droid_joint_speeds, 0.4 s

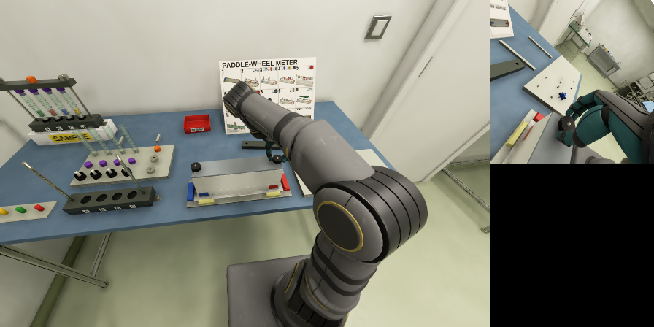R joints 40 4 61 96 -35 101 121, 393 6 139, 1 0 -100, -18 -98 0, 26, tips 12 20 105, 20 59 105, 6 59 106. Torso joints 407. Base. Head -7 47. Camera 19 149 529, 68 -8 -73, -12 -99 0

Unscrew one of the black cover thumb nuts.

[-0.27, -1.04, -0.82, 0.70, 0.61, -1.38, -2.06, 0.89, 0.001, 0.022, -0.006, 0.001, -0.008, -0.002, 0.000, -0.009, -0.004, 0.000, 0.000, 0.000, 0.000, 0.00, 0.00]
